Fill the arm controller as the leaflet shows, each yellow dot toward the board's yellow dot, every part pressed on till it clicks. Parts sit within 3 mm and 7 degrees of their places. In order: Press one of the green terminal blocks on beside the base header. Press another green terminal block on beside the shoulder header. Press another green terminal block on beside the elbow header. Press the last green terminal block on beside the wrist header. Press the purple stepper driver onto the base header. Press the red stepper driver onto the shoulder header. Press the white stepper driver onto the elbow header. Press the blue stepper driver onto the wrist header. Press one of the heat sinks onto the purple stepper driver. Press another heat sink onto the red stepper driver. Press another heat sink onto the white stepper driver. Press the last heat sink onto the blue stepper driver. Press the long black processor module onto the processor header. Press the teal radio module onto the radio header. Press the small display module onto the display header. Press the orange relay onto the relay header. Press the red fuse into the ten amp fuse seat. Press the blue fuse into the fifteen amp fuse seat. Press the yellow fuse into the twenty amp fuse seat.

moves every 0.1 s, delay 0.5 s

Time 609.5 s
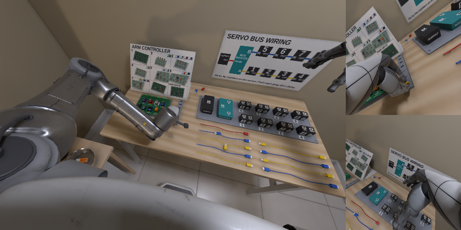C555 R621567334470595502508500600103t509490633i525612635m506613635r489613631e652533224 L503657348501600507480507402002t516462634i517435635m507453580r489457571e418574342 E514554

Lt501489497i501506497m500500498r500500498
Lt502486496i501508496m500500496r500500497
Lt501486496i501509497r500500497
Lt502486496i502510496m500500497r500500497
L499498500t502487496m500500497r500500497
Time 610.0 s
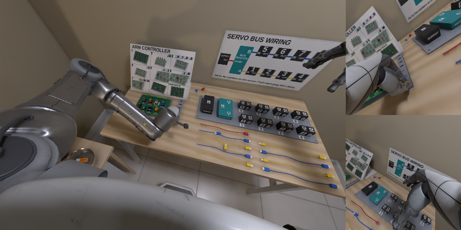C555 R621567334470595502508500600103t509490633i525612635m506613635r489613631e652533224 L503658348502600507480507402000t517461634i518442636m507453580r489457571e418575342 E514554

L498490500t502487496m500500497r500500497
L497480500t501488496m500500497r500499497
L491471504500501500500t501489496m500500497r500499497e489475503
L481468510
L467476520499501500500t501489496m500500497r500499497
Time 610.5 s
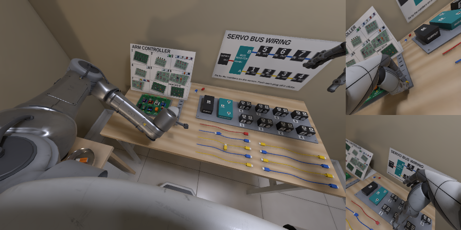C555 R621567334470595502508500600103t509490633i525612635m506613635r489613631e652533224 L503658348502600507480507402000t517459634i518442635m507453575r489456567e418575342 E514554

L457488527498501500500e456471486
L457501528498502500500e461480484
L464509523t501489497m500499498r500499499e471489486
L478514514
L490515505
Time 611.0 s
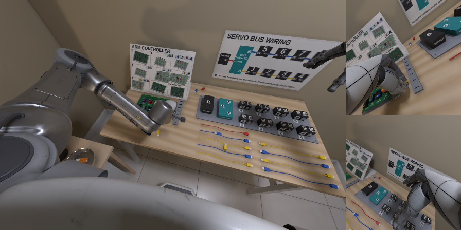C555 R621567334470595502508500600103t509490633i525612635m506613635r489613631e652533224 L498646351502600507479507403000t517457634i518441635m507453571r489455563e413566342 E514554

L497510500
L499503499
hold
hold
hold
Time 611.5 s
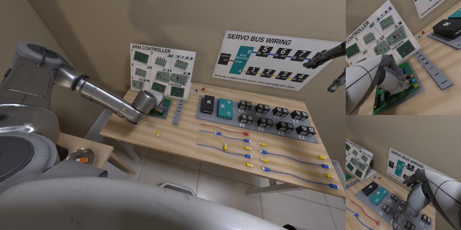C555 R622567334470595502508500600103t509490633i525612635m506613635r489613631e653533224 L482649362502600505477505403000t517457634i518441635m507452568r489454560e396558336 E514554

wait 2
L500502498499499500500t502483493i502517493
L500504498497499500500t503479491i503520491
L499504498497498500500t503479491i504521491
L499503499497498500500t502480492
Lt502481492
hold
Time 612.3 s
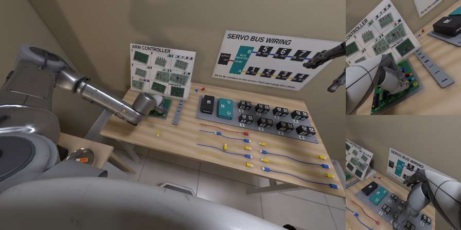C555 R621567334470595502508500600103t509490633i525612635m506613635r489613631e653533224 L482651362502600505477505403000t517457635i518441635m507452568r489454560e396560335 E514554

hold
hold
hold
L498500499502500500500
L498500499504499499500
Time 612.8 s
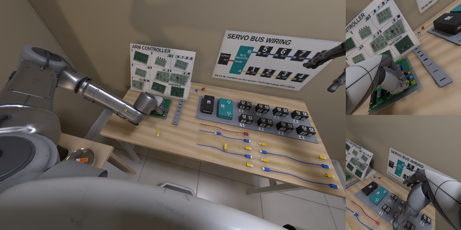C555 R621567334470595502508500600103t509490633i525612635m506613635r489613631e653533224 L482653362501600500479501402000t517456634i518441636m507452568r489454560e397560336 E514554

L498501499505499499500
L499503499
L499505499
L499505499
hold
hold
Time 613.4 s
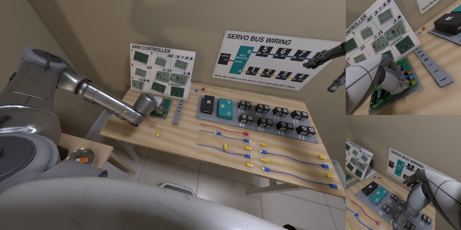C555 R621567334470595502508500600103t509490633i525612635m506613635r489613631e653533224 L482653362502600504480504402000t517456634i518441635m507452568r489454560e396561336 E514554

hold
L498502499
L498501499
L498501499
L497500499
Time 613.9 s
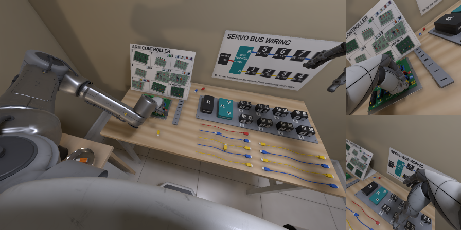C555 R621567334470595502508500600103t509490633i525612635m506613635r489613631e652533224 L482654362502600506480506402000t517456634i518441635m507452568r489454560e396564336 E514554

hold
L497500500
L499500500
L500500500
L500502500
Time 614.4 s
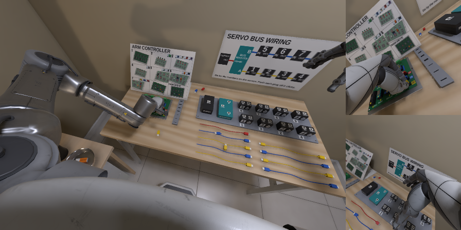C555 R621567334470595502508500600103t509490633i525612635m506613635r489613631e652533224 L482654362502600506480506402000t517456634i518441636m507452568r489454560e396563335 E514554

hold
hold
L499502500
L500502499
L501500499
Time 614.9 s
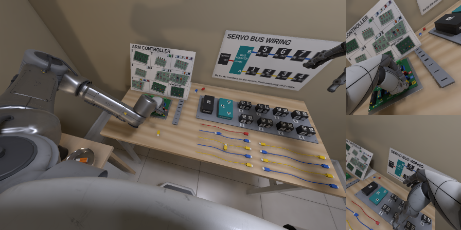C555 R622567334470595502508500600103t509490633i525612635m506613635r489613631e653533224 L482653362502600506480506402000t517456634i518441635m507452568r489454560e396563335 E514554

L500500499
L500500499
L500499497
L501500497
L501501498
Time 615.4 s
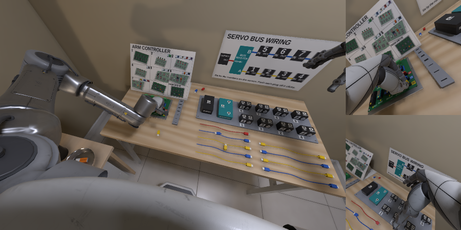C555 R622567334470595502508500600103t509490633i525612635m506613635r489613631e653533224 L482654362502600506480506402000t517456634i518441636m507452568r489454560e396564336 E514554

L500502499
hold
L499502499
L499503499
hold
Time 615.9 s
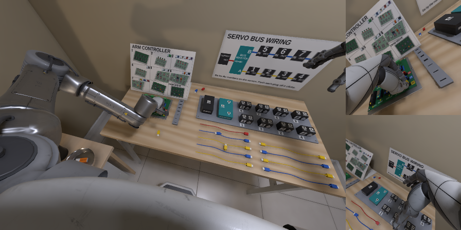C555 R622567334470595502508500600103t509490633i525612635m506613635r489613631e653533224 L482654362502600506480506402000t517456634i518441636m507452568r489454560e397564335 E514554

L499503498
L499504499
L499504499
L499504499
L499505499
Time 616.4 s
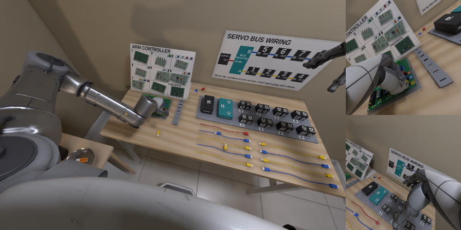C555 R622567334470595502508500600103t509490633i525612635m506613635r489613631e653533224 L482654362502600506480506402000t517456634i518441636m507452568r489454560e397564335 E514554

hold
L499505499
L498505499
L498506499
hold
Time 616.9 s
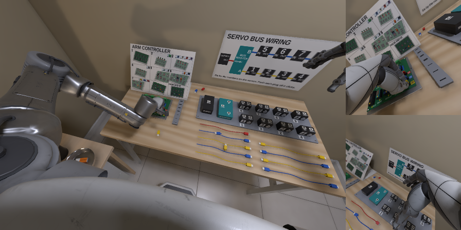C555 R622567334470595502508500600103t509490633i525612635m506613635r489613631e653533224 L482654362502600506480506402000t517456634i518441636m507452568r489454560e397565336 E514554

L499506499
hold
L498506499
hold
L498506499500500501500
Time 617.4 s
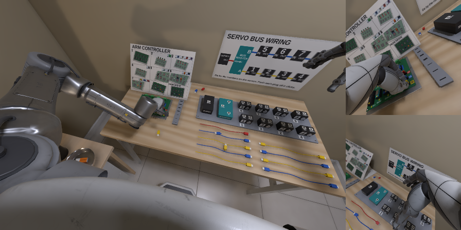C555 R622567334470595502508500600103t509490633i525612635m506613635r489613631e653533225 L482655362502600506480506402000t517456634i518441636m507452568r489454560e397565335 E514554

hold
L499500500500500500500
hold
hold
hold
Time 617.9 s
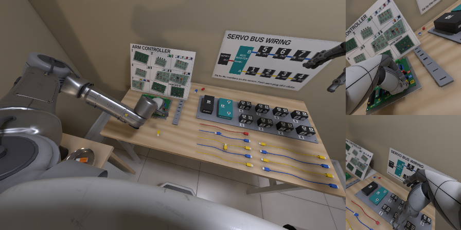C555 R622567334470595502508500600103t509490633i525612635m506613635r489613631e653533225 L482655362502600506480506402000t517456634i518441636m507452568r489454560e396565335 E514554

hold
L499500499t502486495i502515494
L499499499t501496499i501505499
Lt500501500i501500500
Li500499500
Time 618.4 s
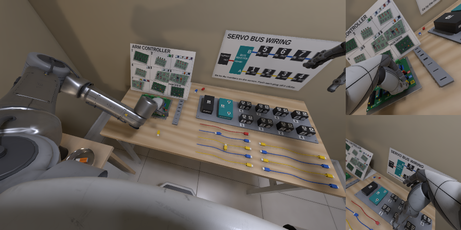C555 R622567334470595502508500600103t509490633i525612635m506613635r489613631e653533224 L482655362502600506480506402000t517457634i518441635m507452568r489454560e396565335 E514554

Lt500500499
L499499499t501498500i500501500
L499491500t500501500i500499500
L498482500t499505500i499495499m500500501r500500501
L495473500500504500500t499510500i499490499m500501505r500502505
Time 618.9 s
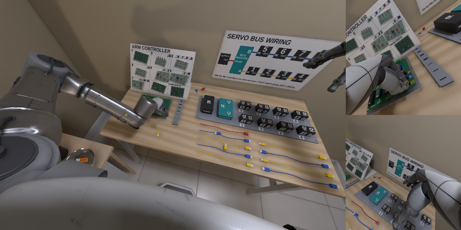C555 R622567334470595502508500600103t509490633i525612635m506613635r489613631e653533224 L482655362502600506480506402000t517459634i518440636m507452568r489454560e396565335 E514554

L491470499500508500500t498511500i498488500r500503507e485473494
L482472498500512500500t498511500i499489500m500501508r500502507e475467487
L472476498500515500500t498511500i499490500m500500505r500501506e468467479
L465482498500517500500t498511500i500490500m499499504
L463486498499519500500t498511500i500489500m499500502r500500502
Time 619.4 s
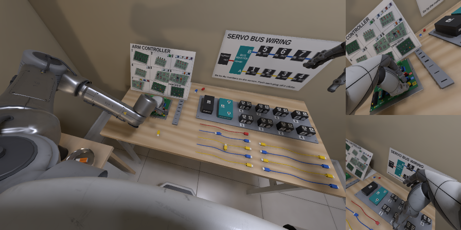C555 R621567334470595502508500600103t509490633i525612635m506613635r489613631e653533224 L482651362502600506480506402001t517462634i517437635m507452568r489454561e395563335 E514554

L464491497499519500500t498509500i500491500m500500502
L466491498499519500500m500500503
L468492499500519500500m500500502
L468492500500519500500
L468492500499519500500
